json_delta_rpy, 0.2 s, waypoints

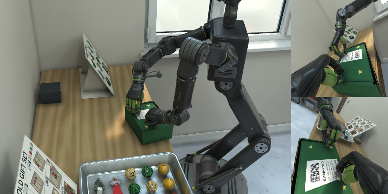R 422 260 894, -6 12 -99, 13 99 11, 6, tips 15 38 124, 21 57 125, 3 59 126, -13 58 122, -28 60 110. L 336 360 896, 26 -31 -92, -80 46 -38, 3, tips 15 -38 124, 23 -56 125, 6 -56 125, -10 -40 66, -22 -39 60. Base. Camera 189 1630 1791, 12 -85 -51, -99 -16 2

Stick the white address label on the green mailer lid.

{"right": {"position": {"x": 6.5, "y": -13.5, "z": -9.4}, "rotation": {"roll": -1.1, "pitch": 0.4, "yaw": -0.3}, "thumb": {"thumb_x": -0.7, "thumb_y": -1.7, "thumb_z": 0.5}, "index": {"index_x": 0.1, "index_y": 0.8, "index_z": -0.2}, "middle": {"middle_x": 0.2, "middle_y": -4.6, "middle_z": -0.2}, "ring": {"ring_x": 0.0, "ring_y": 0.1, "ring_z": 0.1}, "little": {"little_x": 0.1, "little_y": 0.0, "little_z": 0.0}}, "left": {"position": {"x": 0.1, "y": 0.4, "z": -4.3}, "rotation": {"roll": 0.1, "pitch": 0.2, "yaw": 0.0}, "grip": 0.13, "thumb": {"thumb_x": -1.8, "thumb_y": 8.3, "thumb_z": 1.9}, "index": {"index_x": 0.0, "index_y": -0.2, "index_z": 0.1}, "middle": {"middle_x": 0.0, "middle_y": -0.2, "middle_z": 0.1}, "ring": {"ring_x": 0.0, "ring_y": -0.1, "ring_z": 0.5}, "little": {"little_x": 0.6, "little_y": 0.0, "little_z": -0.1}}, "base": {"forward": 0.1, "left": -0.2, "turn_left": 0.0}}
